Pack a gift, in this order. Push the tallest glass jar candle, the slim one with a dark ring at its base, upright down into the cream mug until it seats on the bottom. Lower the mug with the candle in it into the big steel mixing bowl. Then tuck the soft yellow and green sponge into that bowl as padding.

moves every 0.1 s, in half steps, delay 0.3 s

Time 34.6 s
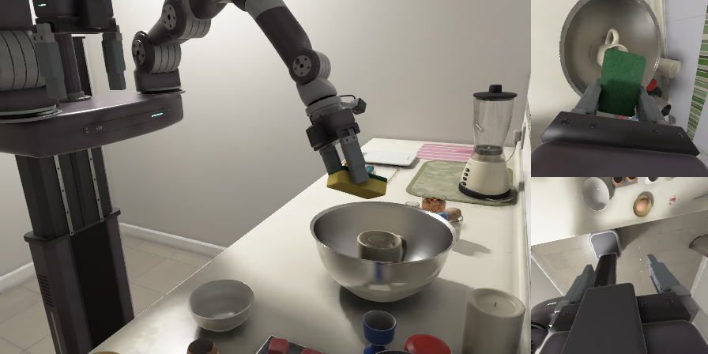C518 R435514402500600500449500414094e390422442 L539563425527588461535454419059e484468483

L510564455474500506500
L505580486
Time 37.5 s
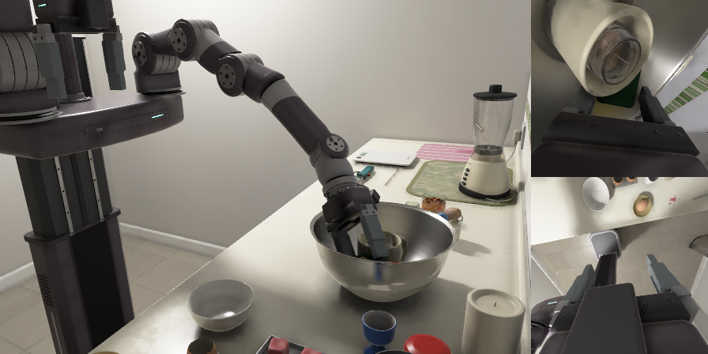C518 R435514402499600500449500414094e390422443 L542592407518569430543430442072e486514485

Re502502497 L476418530e474430526
Re500500500 L472412529502502501509e470426528
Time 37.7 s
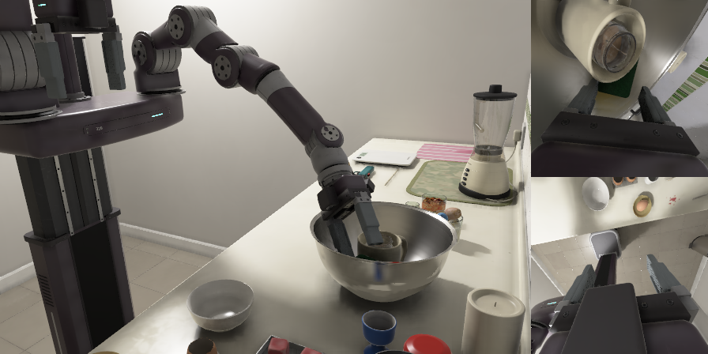C518 R435514402500600500449500414094e390422443 L540587411519569430543430442072e483509488

Re498500499 L465412534e464426533
Re499500502 L461418541500502500518e459432539
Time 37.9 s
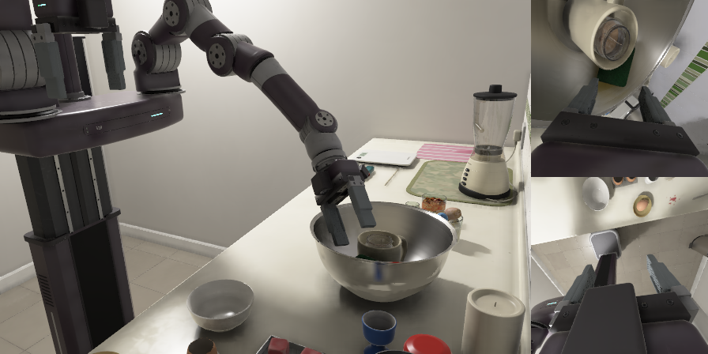C518 R435514402499600500449500414094e390422442 L537580414519569430542430443072e480503491

Re498500499 L461428541e460440538
L467442535500500503522
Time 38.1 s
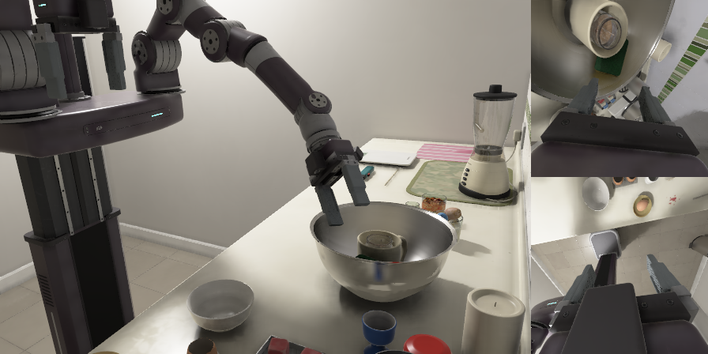C518 R435514402499600500449500414094e390422442 L535571417519569430542430442072e477495494

L476458527
L485474517
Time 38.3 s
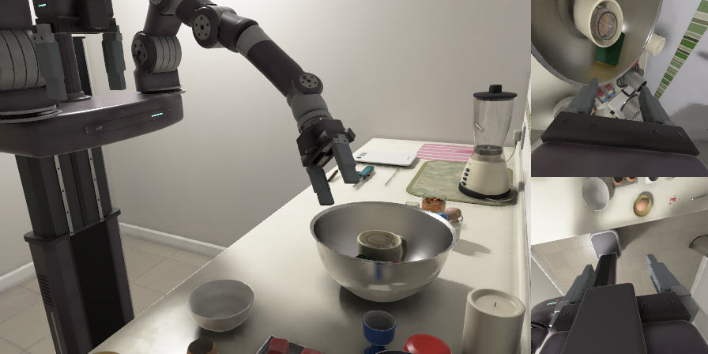C518 R435514402499600500449500414094e390422442 L531562421519569430542430442072e472487498

hold
hold
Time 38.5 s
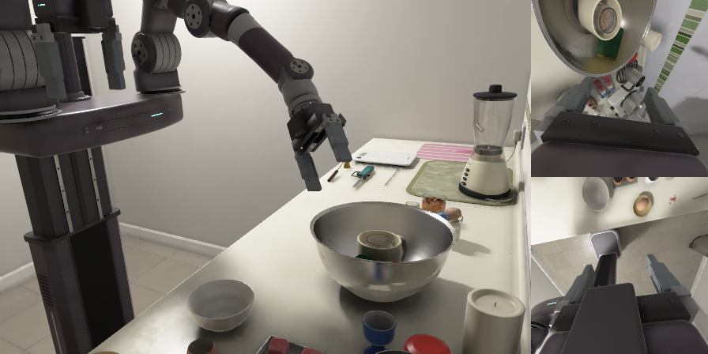C518 R435514402500600500449500414094e390422442 L527555425519569430542430443094e468482502

hold
hold
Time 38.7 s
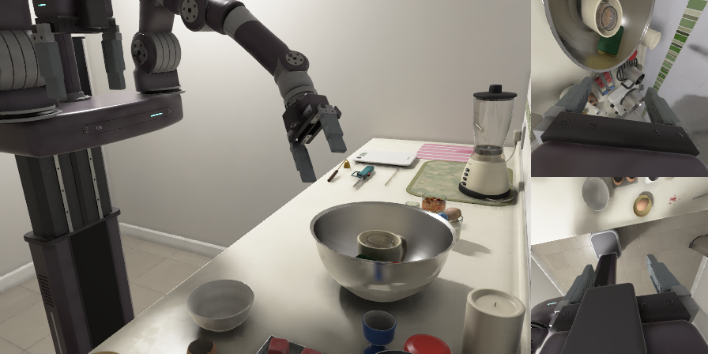C518 R435514402499600500449500414094e391422442 L526553427519569430543430442094e467479503

hold
hold
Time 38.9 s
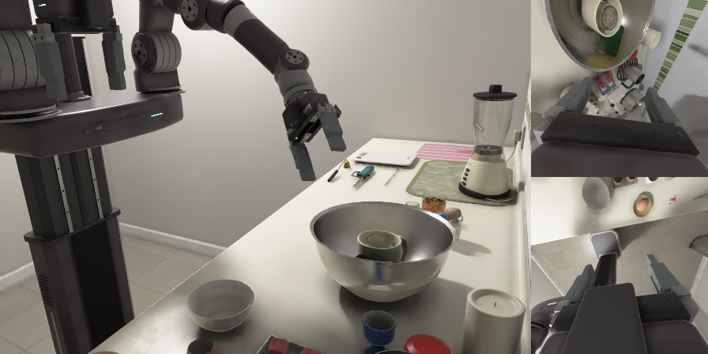C518 R435514402499600500449500414094e390422442 L526553427518569430543431442094e467479504

hold
hold
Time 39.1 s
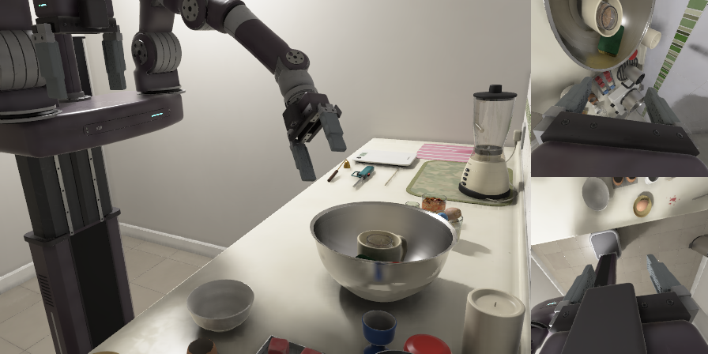C518 R435514402499600500449500414094e390422442 L526553427518569430543431442094e467479504

hold
hold
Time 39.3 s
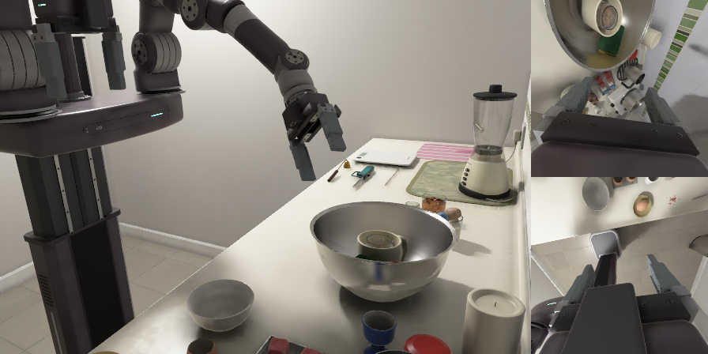C518 R435514402500600500449500414094e390422442 L525552427518569430543431442094e467479504

hold
hold
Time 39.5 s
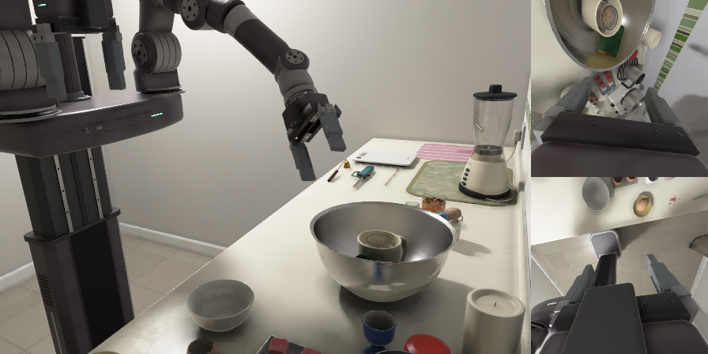C518 R435514402500600500449500414094e390422442 L526552427518569430543431442094e467479504

hold
hold
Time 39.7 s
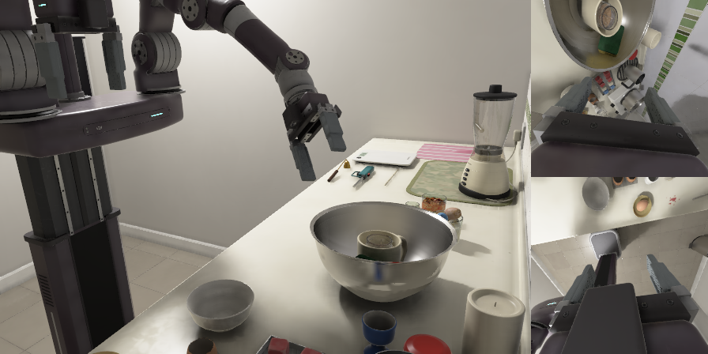C518 R435514402500600500449500414094e390422442 L526553427518569430543431442094e467479504

hold
hold
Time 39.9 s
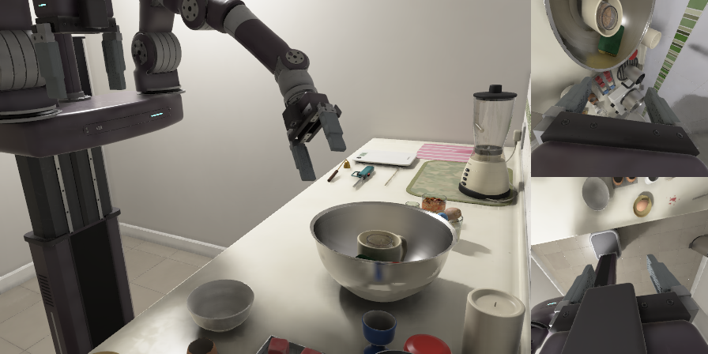C518 R435514402500600500449500414094e390422442 L526552427518569430543431442094e467479504

done
